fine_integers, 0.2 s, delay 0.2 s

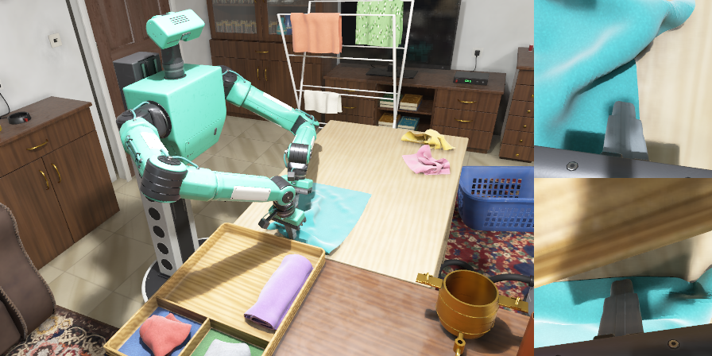R 570 -153 796, 4 24 -97, -99 17 0, 0. L 512 -25 796, 0 -34 -94, -100 -1 0, 0. Base. Camera 1064 -1143 1668, -43 75 -51, 88 47 -7
56990,-15259,79559,-18958,22451,2368,0,51213,-2509,79624,20381,-20254,3638,0,0,0,0

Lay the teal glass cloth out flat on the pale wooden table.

56755,-16139,79364,-18967,22461,2362,11,50034,-2684,79541,20378,-20249,3602,0,4,-5,-5
